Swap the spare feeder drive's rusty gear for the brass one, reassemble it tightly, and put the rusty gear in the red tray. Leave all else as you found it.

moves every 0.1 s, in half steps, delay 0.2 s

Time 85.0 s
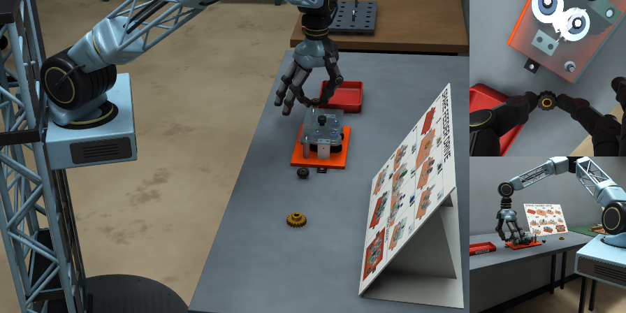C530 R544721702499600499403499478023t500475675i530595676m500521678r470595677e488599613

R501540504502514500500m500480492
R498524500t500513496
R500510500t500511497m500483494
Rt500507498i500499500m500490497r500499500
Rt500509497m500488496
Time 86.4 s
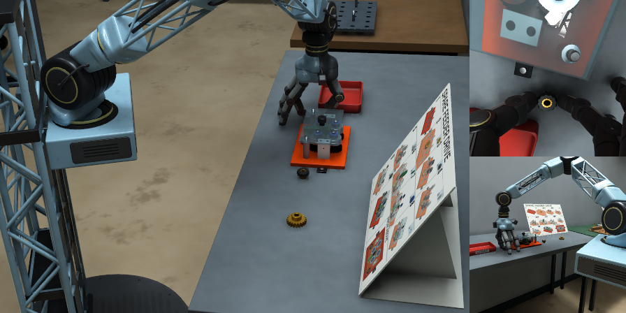C530 R545732705500600500400500499026t500473675i530594676m500523678r470594677e494602620

R500492500i500520489r500519489
R500480500t500497500i500520489r500520488
R499464496500504500500i500519488r500519487
R500438488500522500500i500512491r500513490
R498420476500546500500i500508493r500508494
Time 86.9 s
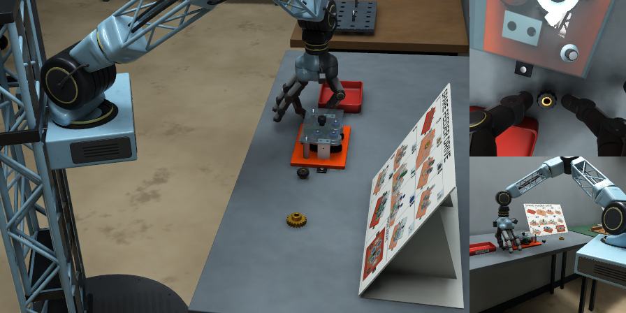C530 R544730705499600500400499499039t500467675i530611668m500530678r470610668e493601620

R498422458500576500500r500505496e435432498
R499434443500600500500i500503498e430432503
R500450435500610500500e431434513
R500458435500612500500e434438520
R500468431500612502500
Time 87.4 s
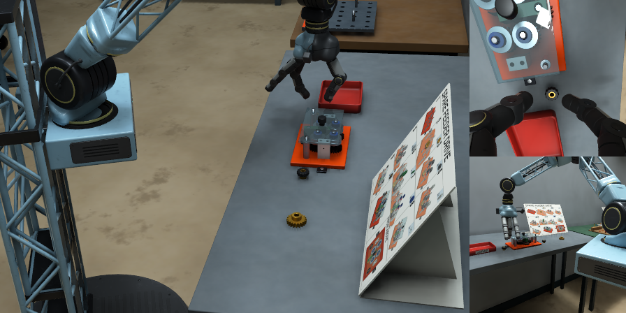C530 R544714698500600500409500541040t500467675i530623658m500530678r470624658e478586620

R501472425500610502500
R500478419500598500500
R500482419500580500500
R500492433500550500500
R499502454500522500500
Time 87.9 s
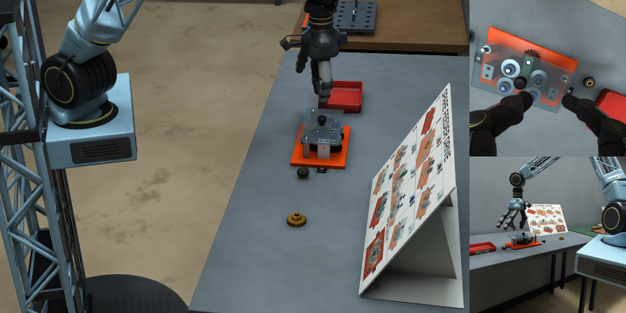C530 R544703677500600500497500600040t500467675i530625657m500530678r470624657e462571625

R499506480
R499502494
hold
hold
R500516502498500502500t500499500e513510492
